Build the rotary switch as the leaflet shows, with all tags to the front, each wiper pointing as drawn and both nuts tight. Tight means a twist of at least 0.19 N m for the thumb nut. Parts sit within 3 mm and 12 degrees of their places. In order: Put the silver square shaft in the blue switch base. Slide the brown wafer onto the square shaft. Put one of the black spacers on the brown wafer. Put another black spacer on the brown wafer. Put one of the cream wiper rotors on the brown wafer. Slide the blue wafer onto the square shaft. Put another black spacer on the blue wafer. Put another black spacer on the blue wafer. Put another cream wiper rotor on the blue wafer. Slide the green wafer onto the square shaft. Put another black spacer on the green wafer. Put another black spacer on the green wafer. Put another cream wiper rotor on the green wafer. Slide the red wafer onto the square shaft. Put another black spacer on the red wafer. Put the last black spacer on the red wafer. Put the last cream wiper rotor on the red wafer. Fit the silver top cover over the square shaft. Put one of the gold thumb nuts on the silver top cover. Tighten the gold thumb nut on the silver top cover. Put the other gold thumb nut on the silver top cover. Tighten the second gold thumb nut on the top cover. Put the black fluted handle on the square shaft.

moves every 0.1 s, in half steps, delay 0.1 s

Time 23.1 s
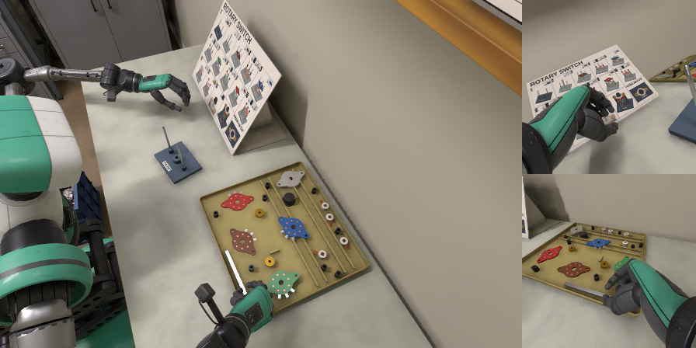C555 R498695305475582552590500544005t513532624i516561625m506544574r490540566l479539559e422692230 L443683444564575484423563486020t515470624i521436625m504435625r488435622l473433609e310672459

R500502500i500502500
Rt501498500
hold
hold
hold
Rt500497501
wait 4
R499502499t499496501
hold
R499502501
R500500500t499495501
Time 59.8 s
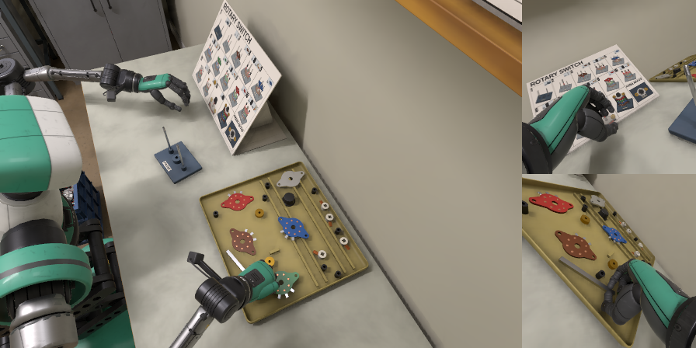C555 R504703309501600502574498567000t518535606i519555608m507545565r490542558l478541552e431678232 L443683444564575484423563486020t515470624i521436625m504435625r488435622l473433609e310672459

R500480500
R500480500
R500480500
R499484499
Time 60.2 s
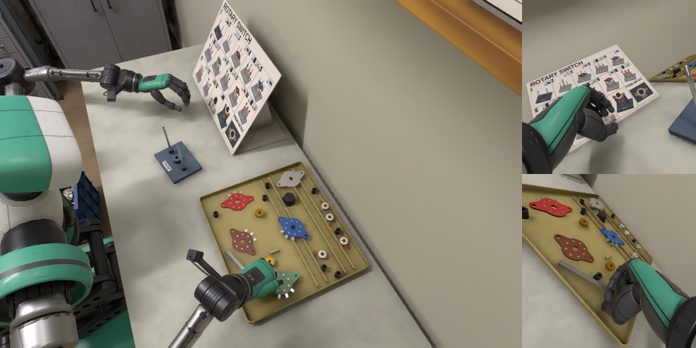C555 R504700310502600502574498567000t518535606i519555608m507545565r490542558l478541552e431677232 L443683444564575484424563486020t515470624i521436625m504435625r488435622l473433609e310672459

R499488499
hold
hold
hold
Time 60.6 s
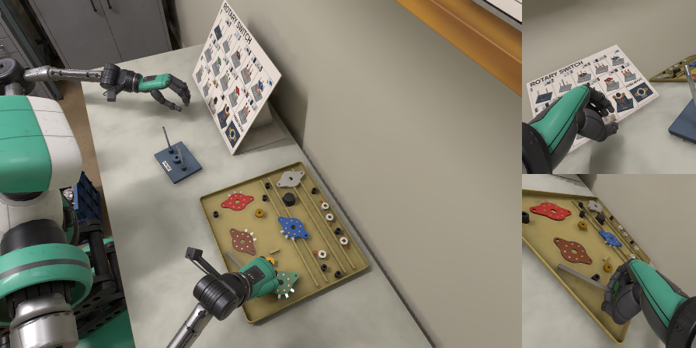C555 R504697309502600502574498567000t518535606i519555608m507545565r490542558l478541552e432676232 L443683444564575484424563486020t515470624i521436625m504435625r488435622l473433609e310672459

R499494501
R499488501
R496484502
R494484503
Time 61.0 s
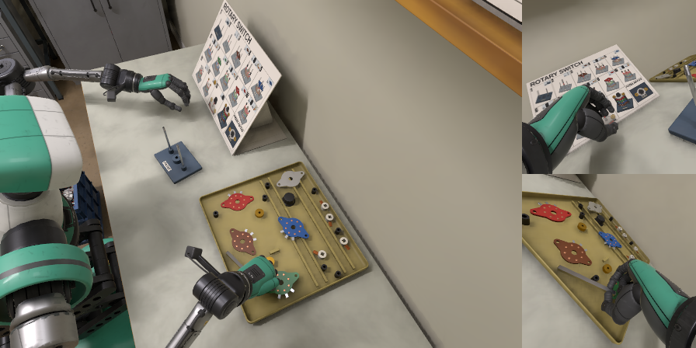C555 R504696310502600502574498567000t518535606i519555608m507545565r490542558l478541552e432675232 L443683444564575484423563486020t515470624i521436625m504435625r488435622l473433609e310672459

R493482507
R493480507
R493480507
R493480507
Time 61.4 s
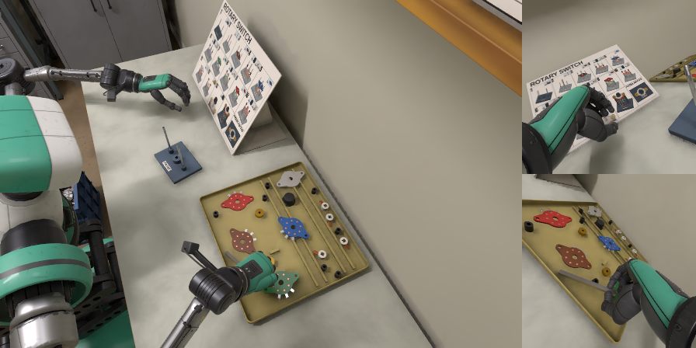C555 R502692311502600502574498567000t518535606i519555608m507545565r490542558l478541552e433673233 L443683444564575484423563486020t515470624i521436625m504435625r488435622l473433609e310672459

R492480509
R490478510
R489478512
R490478513
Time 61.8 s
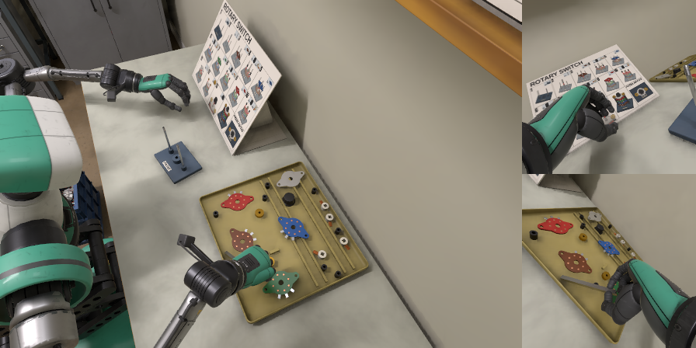C555 R501688313502600502574498567000t518535606i519555608m507545565r490542558l478541552e433671233 L443683444564575484423563486020t515470624i521436625m504435625r488435622l473433609e310672459

R489480514
R489480514
R486482514
R483482515
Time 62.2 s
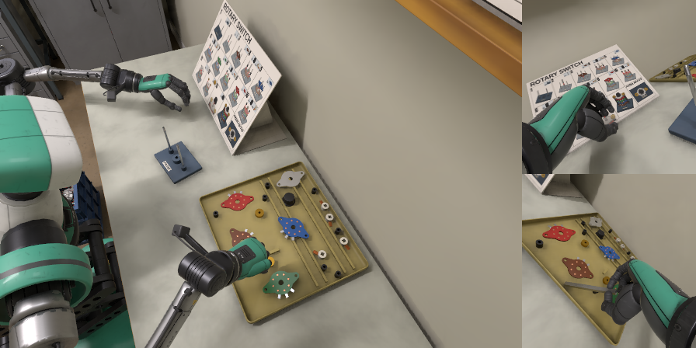C555 R498684316502600502574498567000t518535606i519555608m507545565r490542558l478541552e434667234 L443683444564575484423563486020t515470624i521436625m504435625r488435622l473433609e310672459

R482482516
R481484517
R482486519
R482488519
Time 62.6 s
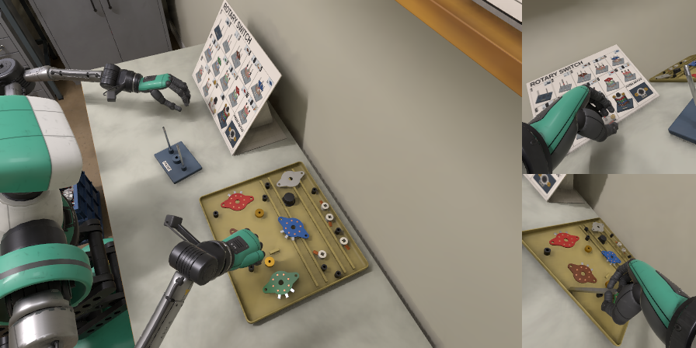C555 R495681319502600501574498567000t518535606i519555608m507545565r490542558l478541552e434664235 L443683444564575484423563486020t515470624i521436625m504435625r488435622l473433609e310672459

R482488519
R482490519
R483492517
R483492515
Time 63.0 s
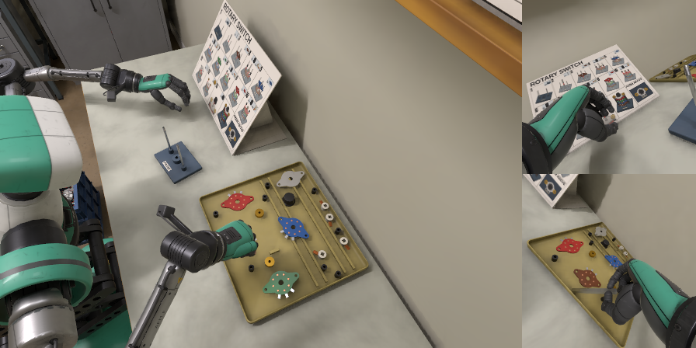C555 R491679323502600501574498567000t518535606i519555608m507545565r490542558l478541552e435661236 L443683444564575484423563486020t515470624i521436625m504435625r488435622l473433609e310672459

R485494513
R485494513
R486494514t500503499i501496497r500501499
R486494514
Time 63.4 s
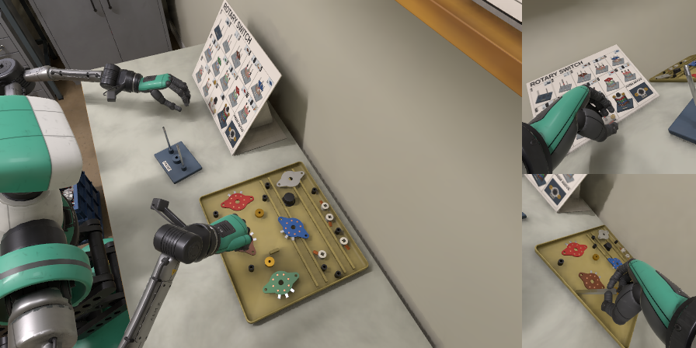C555 R488678326502600502574498567000t518535606i519555608m507545565r490542558l478541552e435659236 L443683444564575484423563486020t515470624i521436625m504435625r488435622l473433609e310672459

R488496513
R489498514
R490498513
R493500510
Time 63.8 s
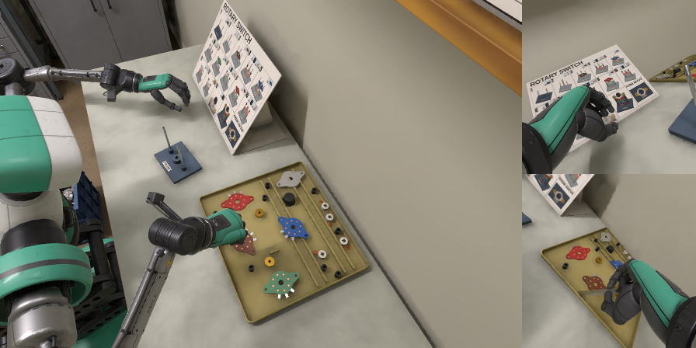C555 R486677329502600501574498567000t518535606i519554608m507545565r490542557l478541552e435656237 L443683444564575484423563486020t515470624i521436625m504435625r488435622l473433609e310672459

R494500506
hold
R500498500
hold
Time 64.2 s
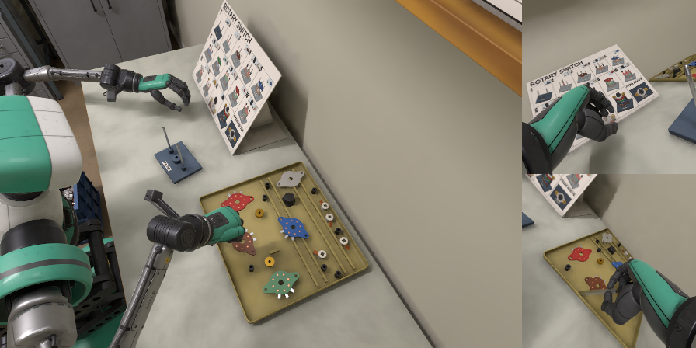C555 R485677330502600502574498567000t518535606i519554608m507545565r490542557l478541552e435655238 L443683444564575484423563486020t515470624i521436625m504435625r488435622l473433609e310672459

hold
R500496500
R500490500
R499482499
R499476499
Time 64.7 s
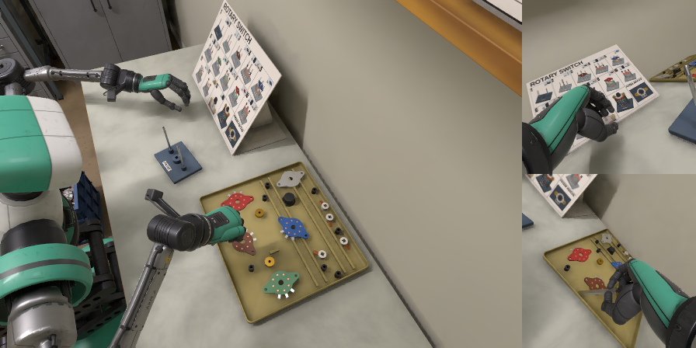C555 R485676330502600502574498567000t518535606i519554608m507545565r490542557l478541552e435654238 L443683444564575484423563486020t515470624i521436625m504435625r488435622l473433609e310672459

R499472499
R500472500
R501470499500502500500
R500468500500504500500
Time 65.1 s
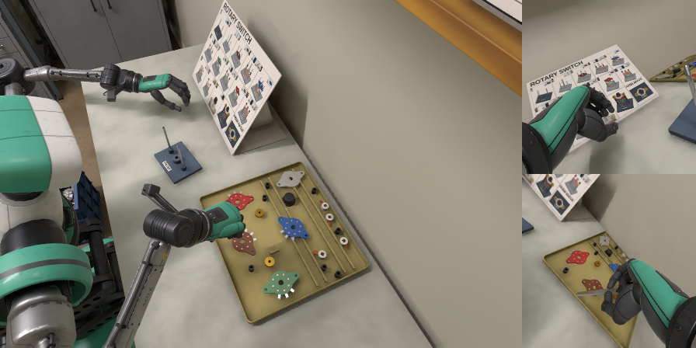C555 R485671330502600502574498567000t517535606i519554608m507545565r490542557l478541552e435651239 L443683444564575484424563486020t515470624i521436625m504435625r488435622l473433609e310672459

R497466500499506501500
R493468499499506501500
R490468499499506501500
R489470497499506501500e502488507
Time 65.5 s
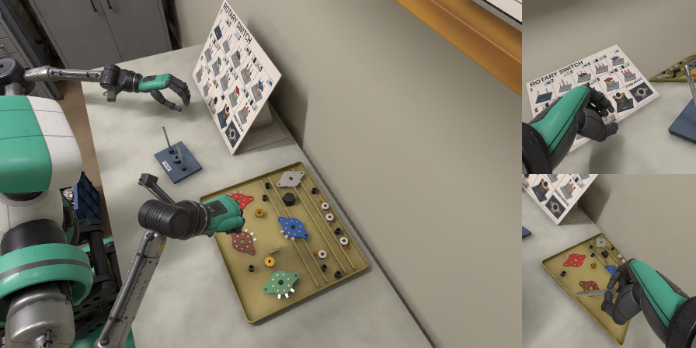C555 R484665330501600501577499564000t517535606i519554608m507545565r490542557l478541552e435647240 L443683444564575484424563486020t515470624i521436625m504435625r488435622l473433609e310672459

R489474497499506501500
R489480497499506501500
R493484499
R494488500
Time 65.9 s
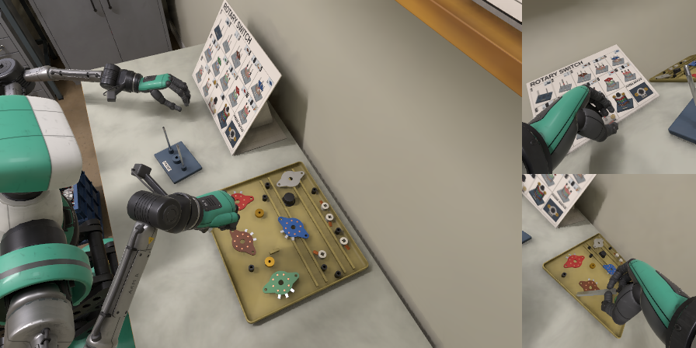C555 R482660329500600500579500561000t517535606i519554608m507545565r490542557l478541552e435645241 L443683444564575484423563486020t515470624i521436625m504435625r488435622l473433609e310672459

hold
R499496499
hold
hold
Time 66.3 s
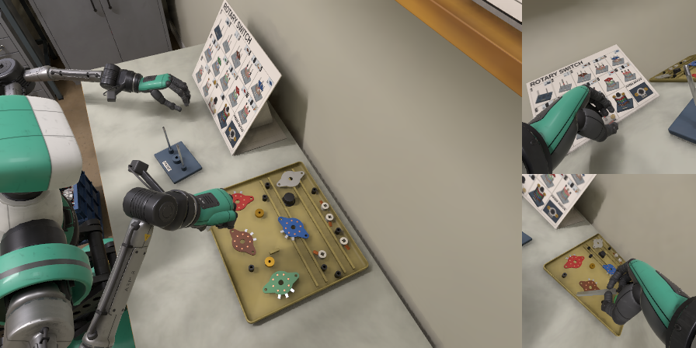C555 R482658329500600500580500560000t517535606i519554608m507545565r490542557l478541552e434644242 L443683444564575484423563486020t515470624i521436625m504435625r488435622l473433609e310672459

hold
Re487484499
R499500501e472468498
Re462458499
